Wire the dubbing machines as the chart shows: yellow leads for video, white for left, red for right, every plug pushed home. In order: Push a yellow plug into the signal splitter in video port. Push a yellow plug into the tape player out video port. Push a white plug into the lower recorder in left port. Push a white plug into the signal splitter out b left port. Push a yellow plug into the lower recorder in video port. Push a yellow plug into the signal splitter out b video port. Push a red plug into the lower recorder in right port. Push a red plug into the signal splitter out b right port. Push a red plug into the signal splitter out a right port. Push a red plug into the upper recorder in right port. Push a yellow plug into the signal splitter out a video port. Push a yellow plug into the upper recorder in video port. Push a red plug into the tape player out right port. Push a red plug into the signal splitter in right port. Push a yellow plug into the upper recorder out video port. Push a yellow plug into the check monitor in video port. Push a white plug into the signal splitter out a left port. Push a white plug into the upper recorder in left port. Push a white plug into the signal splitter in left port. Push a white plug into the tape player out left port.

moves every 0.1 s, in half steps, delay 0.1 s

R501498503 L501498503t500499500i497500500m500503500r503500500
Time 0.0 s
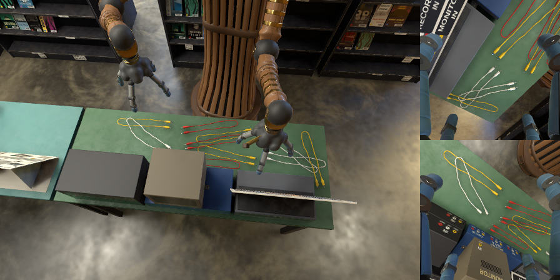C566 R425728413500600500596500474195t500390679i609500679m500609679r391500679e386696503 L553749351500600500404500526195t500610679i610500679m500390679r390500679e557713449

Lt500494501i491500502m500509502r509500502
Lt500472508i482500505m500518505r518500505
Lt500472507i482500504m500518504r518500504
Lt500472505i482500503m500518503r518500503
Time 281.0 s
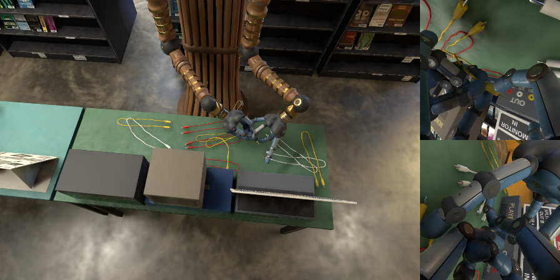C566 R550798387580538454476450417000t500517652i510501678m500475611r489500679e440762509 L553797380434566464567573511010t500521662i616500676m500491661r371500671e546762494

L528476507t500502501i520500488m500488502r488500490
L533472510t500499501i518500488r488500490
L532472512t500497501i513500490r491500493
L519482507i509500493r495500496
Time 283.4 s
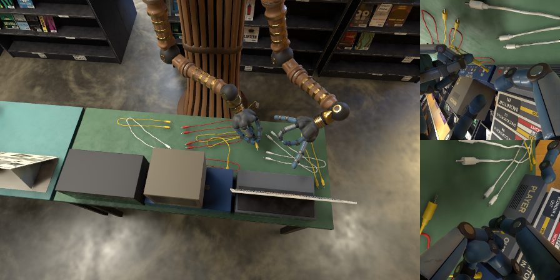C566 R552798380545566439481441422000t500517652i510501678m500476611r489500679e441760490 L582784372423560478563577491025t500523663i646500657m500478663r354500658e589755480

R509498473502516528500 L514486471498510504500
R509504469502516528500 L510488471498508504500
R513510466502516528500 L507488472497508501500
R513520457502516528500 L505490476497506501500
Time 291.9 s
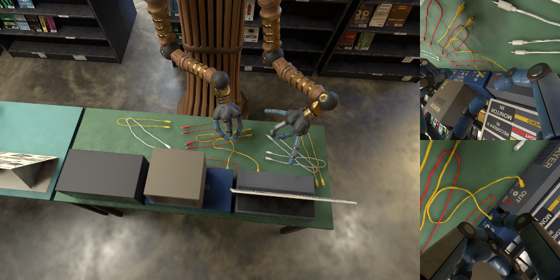C566 R519786382520574436486437423000t500517652i517500679m500476611r482500679e441762505 L572780377437574476572567518025t500523663i646500657m500478663r354500658e574759485

R403496537500494487500t500502499e515488608 L406496509517476484500
R399496537498492486500t500502500 L396500506517474484500
R398496538498492486500t500502500 L391502504517474484500
R398496538499492484500 L387504502515474483500
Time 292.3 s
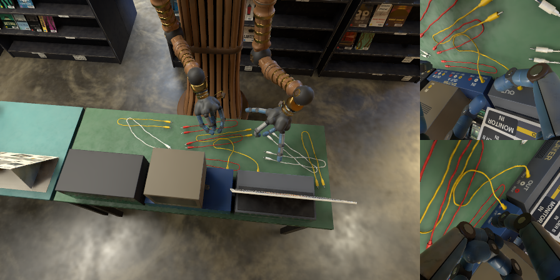C566 R499784389532571437484439423000t500516655i517500679m500476611r482500679e445759530 L553780379451584475573555540025t500523663i646500657m500478663r354500658e559761488

R402496536499490484500t500504495 L388504500514474485500
R402494534501490485500 L388502500516474486500
R405494533501490485500t500504494 L394500498514476485500e534496468
R411496531501492485500 L400502499513478487500
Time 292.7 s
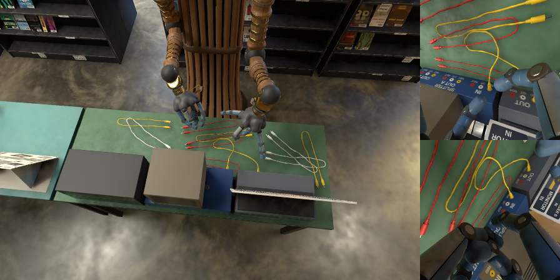C566 R477783397545566440482440422000t500516654i517500679m500476611r482500679e445756542 L529781378467592478569540561025t500523663i646500657m500478663r354500658e555761488

R414498529501492485500 L409504499513478488500
R417496528501490485500 L409504499512480490500e556478414
R417496528501490485500e486508484 L411504500513480491500e557466394
R414498529501492485500t500502498e474508480 L407504503513480491500e545456379
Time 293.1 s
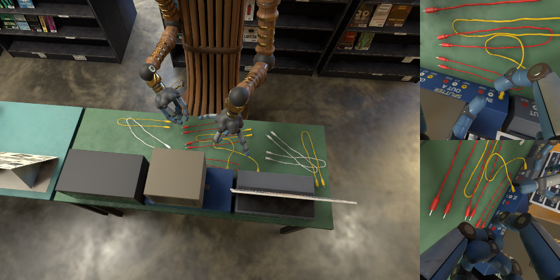C566 R458782404556560443481442421000t500517652i517500679m500476611r482500679e445756544 L508782378481597483560525576025t500523663i646500657m500478663r354500658e567758473

R409500530501490485500t500502499 L398506503513482491500e522446370
R403500532502488483500 L393508504510484494500e502438371
R400498530502488483500t500502500 L394512503509488496500e486434381
R402500531502490483500t500502500 L396518502508492497500e463440399
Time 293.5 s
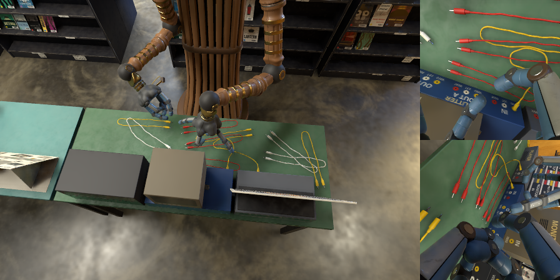C566 R438781411566553447480444419000t500517653i517500679m500476611r482500679e441758539 L486784378491599490549513586025t500523663i646500657m500478663r354500658e572747445

R401502533502490483500t500502500 L397520500505492498500
R406502531502488483500t500503498 L397524500505492498500e420470451
R412500528501488485500t500504495 L400530499507492499500
R431500521502492487500 L415528500504492500500
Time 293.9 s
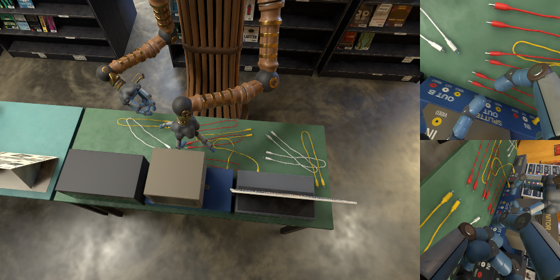C566 R416781418576544452479447418000t500515656i517500679m500476611r482500679e436761526 L463790378497600494543507590025t500523663i646500657m500478663r354500658e558736427

R461500512503494495500t500504494 L444520501502494501500
R484498505504496497500e479500480 L465512503502496501500
R492498503 L475510501
R491500504501498498500e479500494 L472512502502498501500
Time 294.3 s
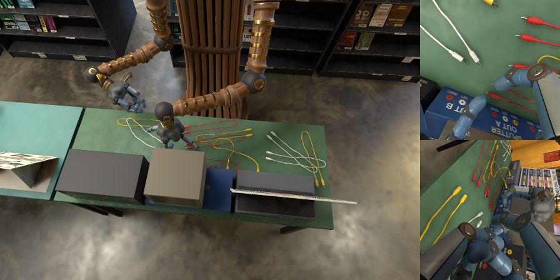C566 R405781421580539455479448417000t500517652i517500679m500476611r482500679e430762517 L448795378499600497539503592025t500523663i646500657m500478663r354500658e544732423

R487500504501498498500t500502498e474500498 L468512502502498501500
R487498503501498498500t500502499e477498497 L462514501502496501500
L444526501503496499500
Rt500502499 L434534503503496499500
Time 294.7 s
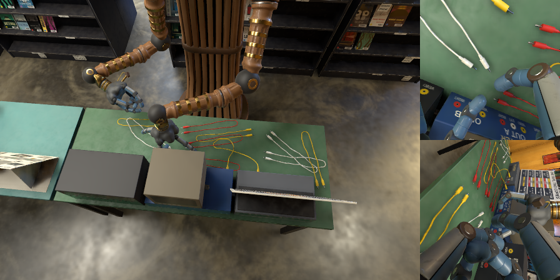C566 R402781422582538457479449416000t500517652i517500679m500476611r482500679e426762517 L441798378500600499537501593025t500523663i646500657m500478663r354500658e536729422

Rt500502499 L443532507
Rt500502500 L463524506
R504498502t500502500 L487512504
Rt500502498 L499502502
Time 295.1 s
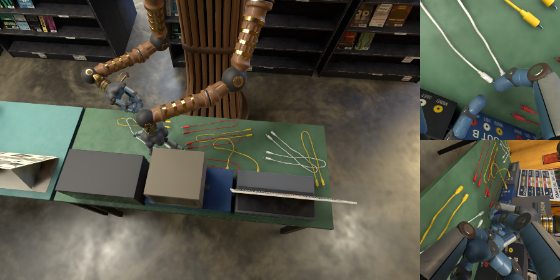C566 R402781422582538457479449416000t500516655i517500679m500476611r482500679e426761517 L428805378501600500535499594025t500523663i646500657m500478663r354500658e522725422

Rt500504495
Rt500504494
Rt500504495
Rt500503496
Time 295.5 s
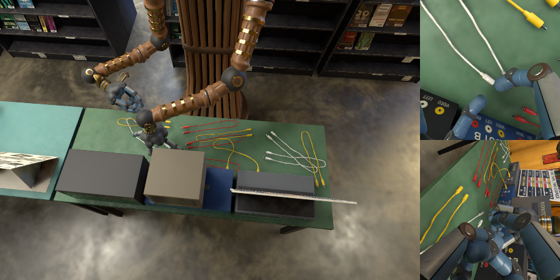C566 R402781422582538457479449416000t500517653i517500679m500476611r482500679e426761517 L428806378500600500535500594025t500523663i646500657m500478663r354500658e522725422

R504498502 L504498502
R505498503 L505498503
hold
Rt500502499
hold
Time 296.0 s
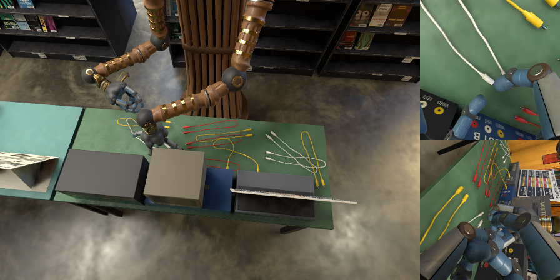C566 R402781422582538457479449416000t500517652i517500679m500476611r482500679e426761518 L428806378500600500535500594025t500523663i646500657m500478663r354500658e523725422

Rt500502499
Rt500502499 L503508499500498500500
Rt500502500 L505524494500496500500
Rt500502500 L507536490500494500500
L506538487500492500500
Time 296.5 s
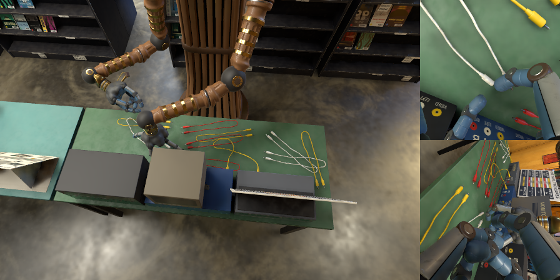C566 R402781422582538457479449416000t500516655i517500679m500476611r482500679e426761518 L429809378500600500533500594025t500523663i646500657m500478663r354500658e522725422

Rt500504495 L504536491
L504528497
Rt500504494 L501518498
L499506497
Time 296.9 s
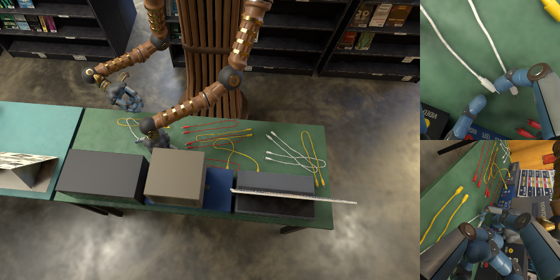C566 R402781422582538457479449416000t500516654i517500679m500476611r482500679e426761518 L429817375501600501530499595025t500523663i646500657m500478663r354500658e519725424

L498502495
L499502493
L502504496t500500499
Rt500502499 L503504499
